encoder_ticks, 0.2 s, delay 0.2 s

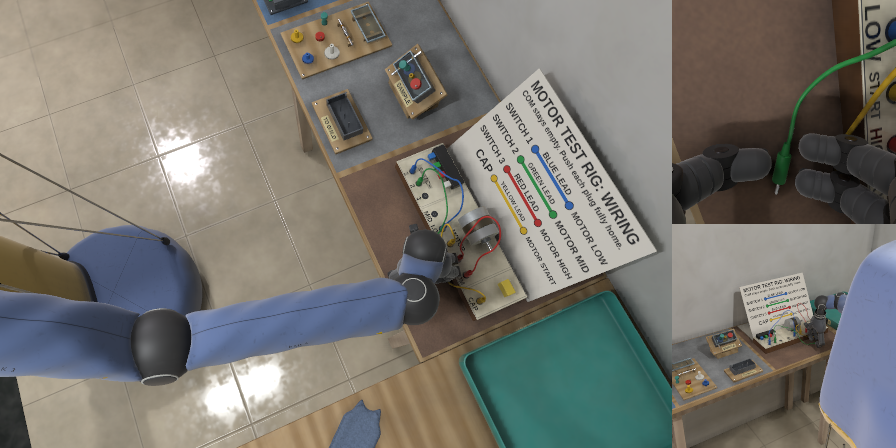R joints 33 18 2 59 -61 -77 64, 919 -447 14, 16 -6 -99, 96 -23 17, 19, tips 0 -21 158, 15 21 160, -15 20 160. Torso joints 927. Base. Camera 654 -548 1081, 11 27 -96, 92 -39 0
2426,2251,2073,2717,1352,1177,2780,19,0,-21,158,15,21,160,-15,20,160,927,0,0,2048

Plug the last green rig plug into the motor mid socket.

2430,2254,2061,2693,1368,1190,2768,20,0,-21,158,15,21,160,-15,21,160,927,0,0,2048
